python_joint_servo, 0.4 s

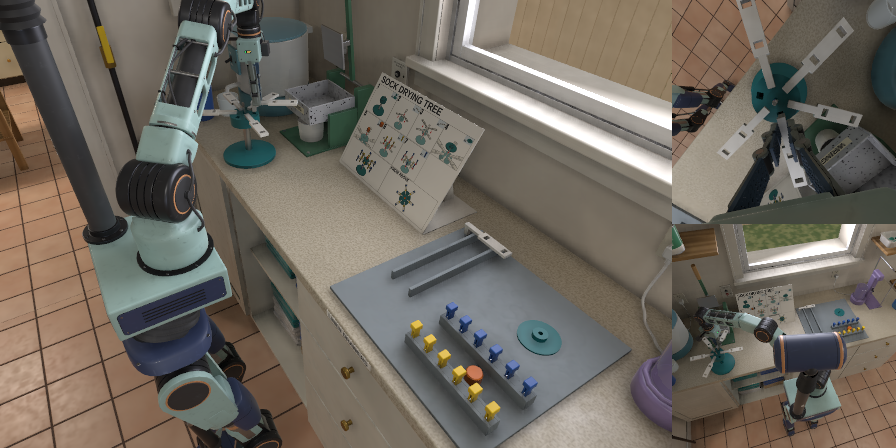R joints -46 49 14 53 -11 79 89, 427 505 201, 0 0 -100, 53 85 0, 13. Torso joints 430. Base. Camera -46 -767 793, 39 67 -63, 86 -51 0
arm.servo_j([-0.796, 0.857, 0.240, 0.927, -0.185, 1.377, 1.547])
arm.gripper.move(0.013)
torso.move(0.430)
base.move(0.000, 0.000, 0.000)

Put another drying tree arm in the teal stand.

arm.servo_j([-0.795, 0.845, 0.240, 0.954, -0.184, 1.362, 1.551])
arm.gripper.move(0.000)
